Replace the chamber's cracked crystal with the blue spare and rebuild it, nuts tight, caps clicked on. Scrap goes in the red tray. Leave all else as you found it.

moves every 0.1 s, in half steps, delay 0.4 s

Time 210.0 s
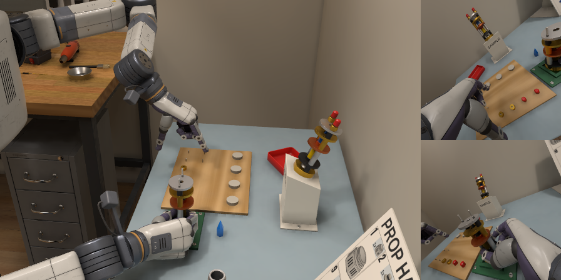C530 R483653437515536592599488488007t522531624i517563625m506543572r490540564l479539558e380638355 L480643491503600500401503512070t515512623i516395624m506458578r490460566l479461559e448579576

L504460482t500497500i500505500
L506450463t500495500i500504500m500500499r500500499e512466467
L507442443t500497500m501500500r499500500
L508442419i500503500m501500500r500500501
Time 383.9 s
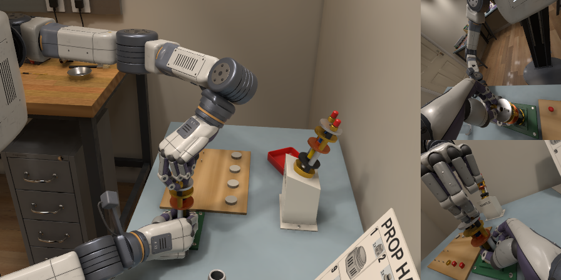C530 R483653437515536592599488488007t522531624i517563625m506543572r490540564l479539558e380638355 L482628434499600500583501556008t516466624i524443626m506442625r490457556l478458551e457587509

L503502501498400501500i500498500e500444588
L502504499498406501500t500500501m500499500r500501502l501502502
L502502499498412501500t500501500i500498500r500502506l500502505
L503502496498418501500r500501505l500501504e486416512
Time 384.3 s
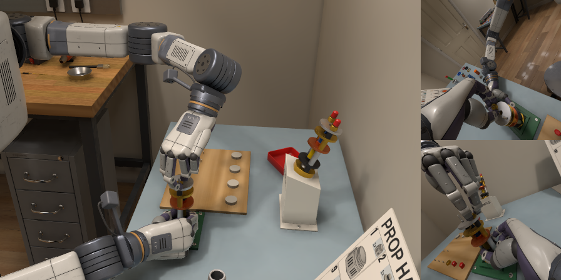C530 R483653437515536592599488488007t522531624i517563625m506543572r490540564l479539558e380638355 L482628434499600499541501591012t516468624i524441626m506439625r490457556l478458551e460585530

L504502498498422501500r500501503l500501503
L503504496500420500500r500502504l500500502e491456482
L501504497500414500500m501499500e502504477
L503502496498410501500l501500502
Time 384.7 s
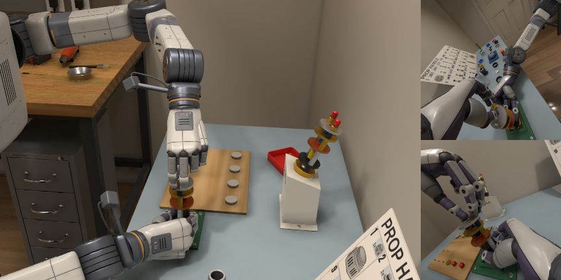C530 R483653437515536592599488488007t522531624i517563625m506543572r490540564l479539558e380638355 L482628434500600498478502598014t515468624i524438626m506438625r490459559l478460554e458570538

L505502497498400501500r500500502
L504502495501392502500l500500502
L504502495503388501500r500499501l500500502
L504502495502386499500r500499501e493538398
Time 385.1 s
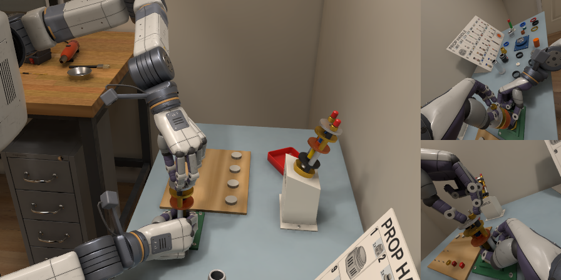C530 R483653437515536592599488488007t522531624i517563625m506543572r490540564l479539558e380638355 L482628434501600499430502571015t515468624i524438626m506438625r490461564l478461557e458566533

L504504495500394500500e498578407
L504508498501404502500t500497501i499506500m500505500
L504510500502424504500
L502508499501446502500t500496500i500506500m500505500
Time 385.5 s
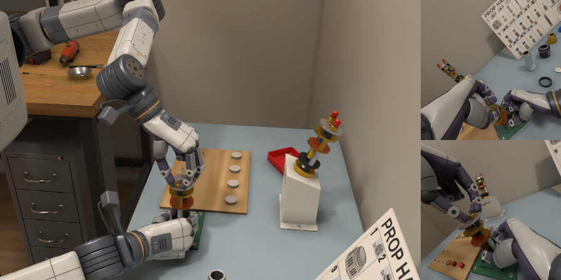C530 R483653437515536592599488488007t522531624i517563625m506543572r490540564l479539558e380638355 L482627434502600499400502507015t515468624i524438626m507437625r490460565l478461559e456566516

L502508499501470502500t499495500i500506500m500501500
Lt500496499i500502499m499502499
L504506498501512502500t501492498i499504498m499504498r500500498l500500499
L503504501500530500500t502488496i498506497m499507497r500500497l501500497
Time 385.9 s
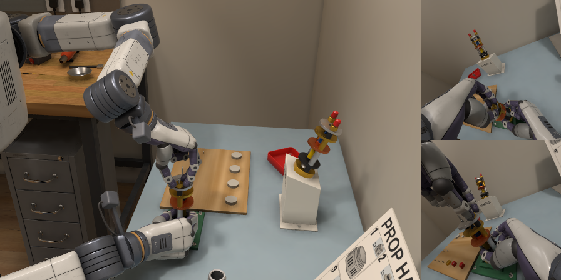C530 R483653437515536592599488488007t522531624i517563625m506543572r490540564l479539558e380638355 L482628434502600500414502449009t515466625i524443626m507441625r490460566l479461560e454575502

L503504501500550500500t501490496m500506497
L504504500500566500500t501492497i498505498m500504498r500500497
L505504502501582502500t500492497i498506497m500504498r500500497l501500498
L505502502501594502500i499506498l500500498
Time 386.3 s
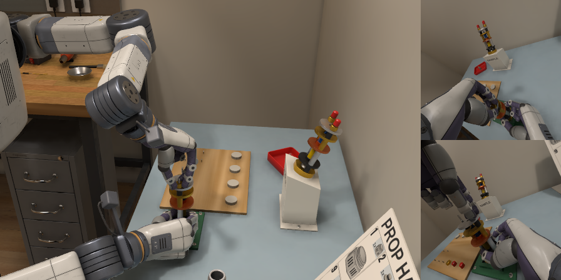C530 R483653437515536592599488488007t522531624i517563625m506543572r490540564l479539558e380638355 L482628433502600501415502447006t515464625i524444626m506442625r490460565l478461559e454576503

L504502503500602500500m500503499r500500497l500500498e516502597
L504502503500606500500t500490497m500504499l500500498
L505504502498606501500t500489496i498507497r499500497l500499498
L507504501499602503500i498508497m500505498l500499498e503522577
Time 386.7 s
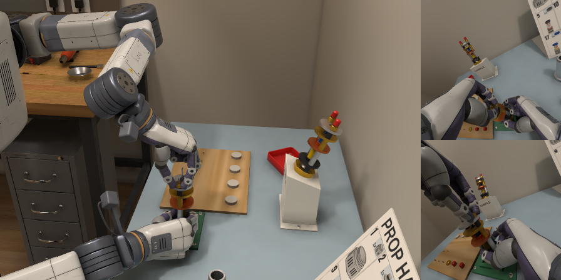C530 R483653437515536592599488488007t522531624i517563625m506543572r490540564l479539558e380638355 L482629434502600500400502492006t516464624i523444625m506443625r491460561l479461556e458575517

L507504501499596503500r500499498l500499498e500514554
L507504501500590500500
L506502499498588501500l500499499
L507502501498588501500r499499499l500499499
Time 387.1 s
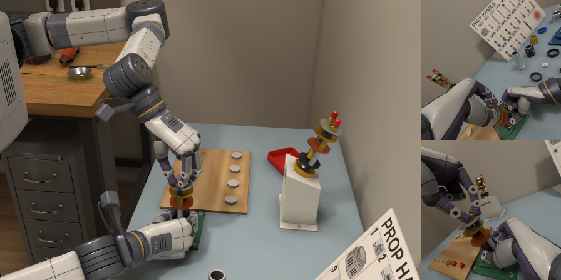C530 R483653437515536592599488488007t522531624i517563625m506543572r490540564l479539558e380638355 L482629434502600499420502560005t516463624i524444625m506442625r490460559l479460553e460578535

L506504499499588503500
L506504499501594502500
L508504498501598502500t499489497r500498499e500524435
L508504498500604500500e497506414
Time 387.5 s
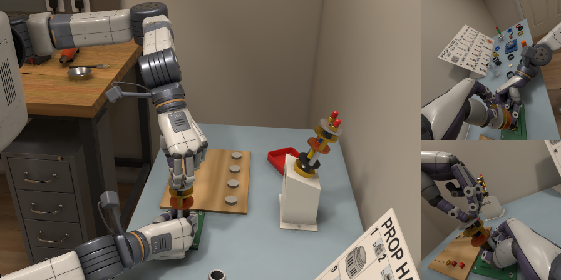C530 R483653437515536592599488488007t522531624i517563625m506543572r490540564l479539558e380638355 L482629434501600498470502595005t516464624i524444625m506443625r491459557l478459552e460584539

L506502499500602500500
L505504497500592500500e484490394
L505504497500576500500e482478399
L505502497500558500500
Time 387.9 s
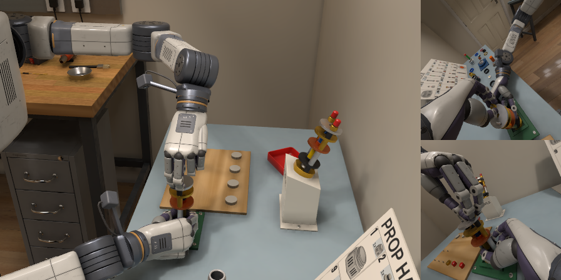C530 R483653437515536592599488488007t522531624i517563625m506543572r490540564l479539558e380638355 L482629434499600499533502594005t516464624i524444625m506443625r490458556l478458551e460589527

L505504497502542499500
L505504497502524499500
hold
hold
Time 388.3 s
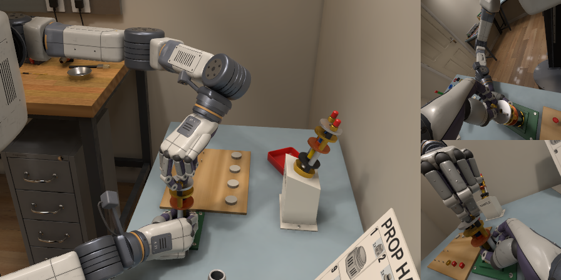C530 R483653437515536592599488488007t522531624i517563625m506543572r490540564l479539558e380638355 L482629434498600498580503560005t516464624i524444625m506443625r490457556l478458551e457587508

hold
L504502498502498499500t500495499i499504499m500502499
L504502498500492500500t500501500i500499500m500499500
L504500500500478500500t500502500i500498500m500497500
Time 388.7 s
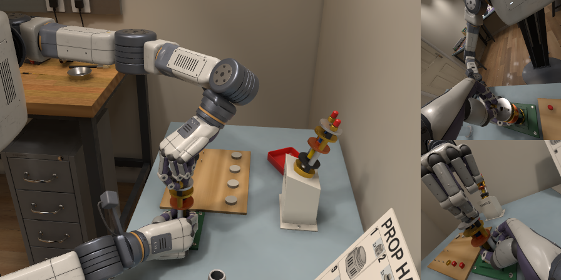C530 R483653437515536592599488488007t522531624i517563625m506543572r490540564l479539558e380638355 L483629434498600499588502547005t516464624i524444625m506443625r490457556l478458551e455586503

L504500500501462502500t500504500i500495500m500495500
L504500500500440500500e523504589
L504500500500422500500t500502500m500498500
L504500503498404501500i500498500r500501502l501502502e517488617
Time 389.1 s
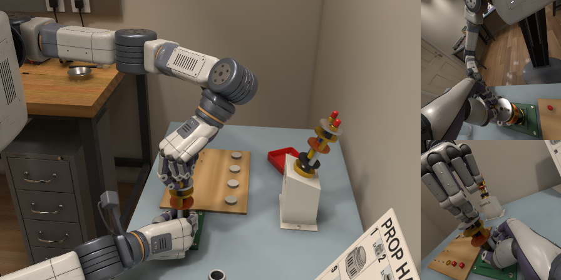C530 R483653437515536592599488488007t522531624i517563625m506543572r490540564l479539558e380638355 L482628434499600499586502551008t516465625i524443626m506442625r490457556l478458551e456587506

L503500501498396501500t499500500r500502506l501502506
L503502501498398501500r500502504l500501504e500446588
L502502499498408501500r500503504l500501503
L502502499498414501500r500502504l500500502e489418535
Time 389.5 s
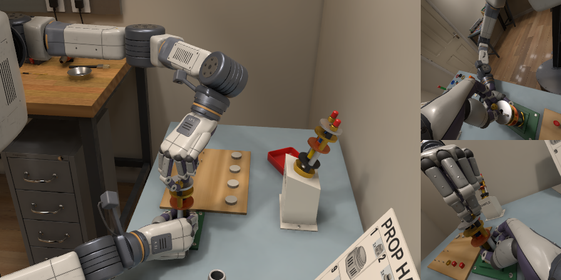C530 R483653437515536592599488488007t522531624i517563625m506543572r490540564l479539558e380638355 L483628434499600499557501582015t516468625i524439626m506438625r490457556l478458551e460586525

L501502497498418501500
L502502499498422501500
L504504498501420502500r500499502l500500502e490454480
L503504496501414502500e501500475
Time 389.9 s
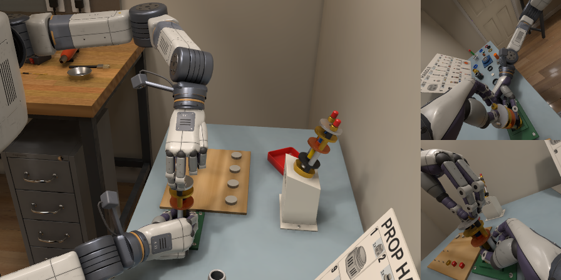C530 R483653437515536592599488488007t522531624i517563625m506543572r490540564l479539558e380638354 L482628434500600499492502600015t515469625i524438626m506438625r490460561l478461556e459574538

L504504495498408501500
L504502495498400501500l501500501
L504500495500392500500r500500501
L502502495502386499500
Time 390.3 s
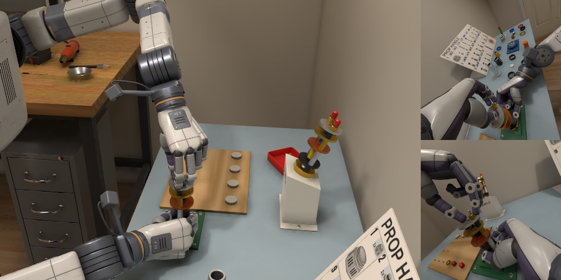C530 R483653437515536592599488488007t522531624i517563625m506543572r490540564l479539558e380638355 L482628435501600499442501581015t515469625i524438626m506438625r490460565l478461558e457564535

L504502495502388499500e494538400
L504504495501396502500e498576409
L504508498501404502500t500494500i500506500m500504500e494578418
L503510501501424502500e487544435
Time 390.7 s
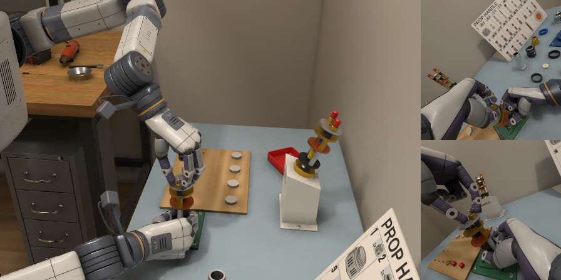C530 R483653437515536592599488488007t522531624i517563625m506543572r490540564l479539558e380638355 L482628434502600498403502525015t515469625i524438626m506438625r490460566l479461559e456563520

L502508499501444502500t500494500i500506500m500504501
L503508501501470502500t500499499i499506499m500500501
Lt500495498i499503499m500501499
L504506500501512502500t501490497i498505498m500504497r500499498l500500498
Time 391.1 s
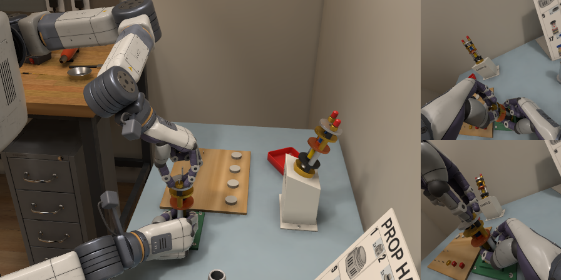C530 R483653437515536592599488488008t522530624i517563625m506543572r490540564l479539558e380638355 L482628434503600500406502465014t515468625i524439626m506439625r490460566l479461559e456573508

L504506498501530502500t502484495i498507497m500506497r500500497
L504504500501550502500l501500497
L504504503500564500500r500500497
L504504503500582500500i498508497r500500497l501500498
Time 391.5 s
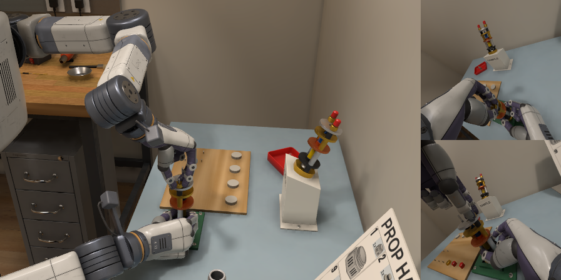C530 R483653437515536592599488488007t522531624i517563625m506543572r490540564l479539558e380638355 L482628434502600500418502442007t515465624i524444626m506441625r490460566l479461559e454576502

L505504502500596500500r500500497l500500498e523520594
L505504502501604502500r500500497l500500498
L505504502501606502500
L505504502498606501500r500500497l500499498e506514587
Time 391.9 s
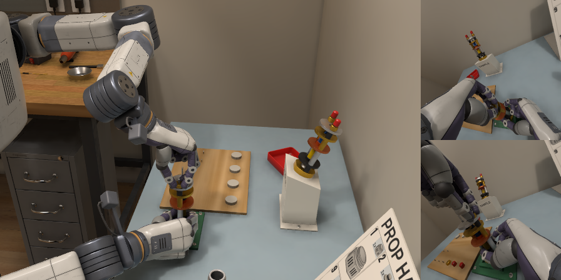C530 R483653437515536592599488488007t522531624i517563625m506543572r490540564l479539558e381638355 L482628434502600500403502475005t515463624i524443626m506442625r490460563l479461556e457575513

L505504502498604501500
L507504501498600501500
L507504501498596501500r499499498l500499498
L506504499498592501500
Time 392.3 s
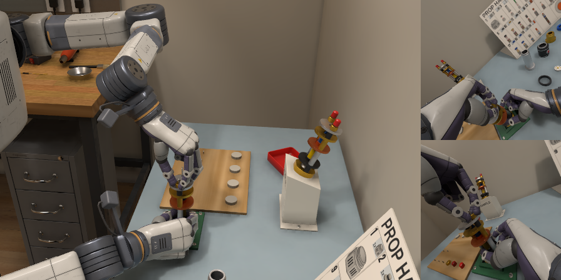C530 R483653437515536592599488488007t522531624i517563625m506543572r490540564l479539558e380638355 L482628434502600500410502544005t515463624i524443626m506442625r490460560l479461554e460579531

L506504499501590502500
L508504498501592502500t500487496r500498499l500499499
L506504499501596502500e501536453
L506504499498600501500e500522433
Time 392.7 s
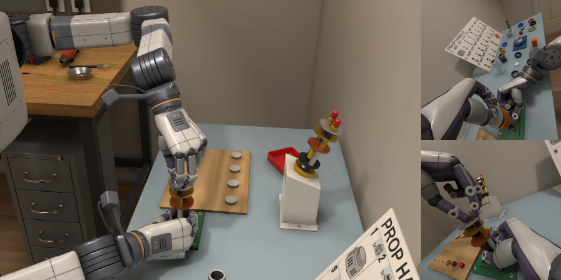C530 R483653437515536592599488488007t522531624i517563625m506543572r490540564l479539558e380638354 L482628434501600498457502590005t516463624i524443626m506442625r490460557l479459552e460585539

L505504497498602501500
L505504497500600500500
L505504497500592500500e485472391
Re496510506 L505504497500574500500e481460404
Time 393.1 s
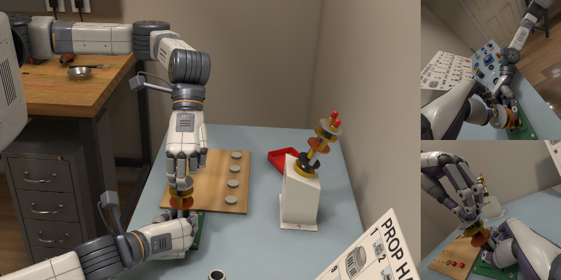C530 R483653437515536592599488488008t522530624i517563625m506543572r490540564l479539558e380638355 L482628435499600499519501598005t515463624i524443626m506442625r490458556l478458551e460591531

L505504497500556500500
L504504498502538499500
L504504498502520499500
hold
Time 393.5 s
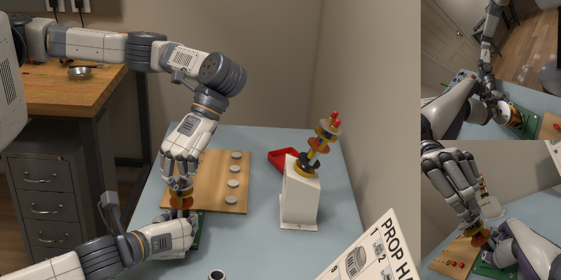C530 R483653437515536592599488488008t522530624i517562625m506543572r490540564l479539558e380638355 L482628434498600499575503566005t515463625i524443626m506442625r490458556l478458551e458588511

hold
L504504500499498498500t499488495i499507497m500504498r500499500
L504502500499492498500t500495498i500503499m500502499
L504502500500478500500t500501500i500499500m500499500r500501500
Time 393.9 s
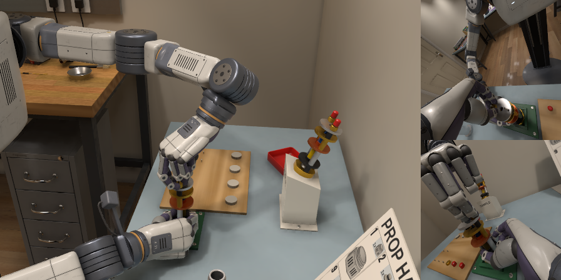C530 R483653437515536592599488488008t522530624i517562625m506543572r490540564l479539558e380639355 L482628434498600499588502548005t516463625i524443626m506442625r490458556l478458551e455586503

L506500499501460502500t500503500i499497500m500497500r500501500
L506498499500436500500t500504500i500495500m500495500e524502591
L504498500500414500500t500504500i500496500
L504500503498400501500i500497500m500499500e517488622
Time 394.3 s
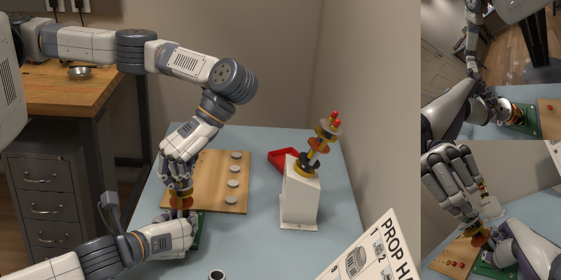C530 R483653437515536592599488488008t522530624i517563625m506543572r490540564l479539558e380639355 L482628434499600499586502551006t515464624i524443625m506442625r490457556l478458551e456587506

L503502501498392501500r500500501l500500501e506460609
L502500499497398499500r500500503l500502504
L501502497497406499500m500499500r500501503l500501503e492426556
L503502496498416501500i500501500m500499500r500501507l500501504
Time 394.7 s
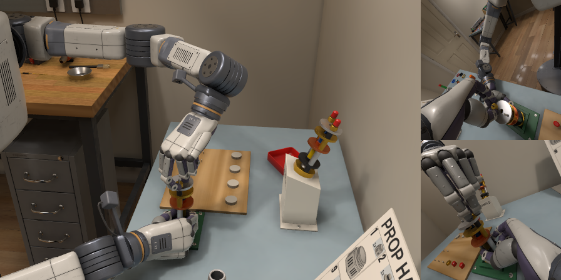C530 R483653437515536592599488488008t522530624i517563625m506543572r490540564l479539558e380639355 L483628434499600499554501584015t515468625i524438626m506437625r490458556l478458551e460586526

L504504498498418501500r500501505
L502506499498422501500l501502504e487434491
L502504499498428501500t500494500i500506500m500504501r500500504l501502504e491460482
L504506498501440502500
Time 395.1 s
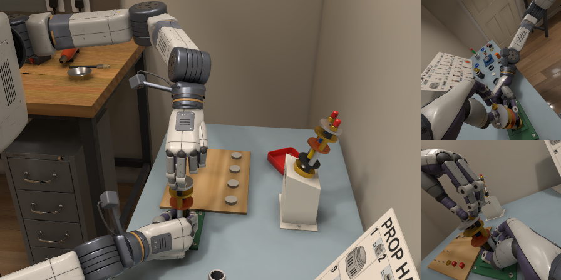C530 R483653437515536592599488488008t522530624i517563625m506543572r490540564l479539558e380639355 L482628434501600498489502599016t515469625i524437626m506438625r490459559l478459554e459573538

L505506497501456502500t500494500i500506500m500505500
Li500501499m500506499
L504504500500500500500t500499499m500506499
L506504499500520500500t501495498i499504499m500502499
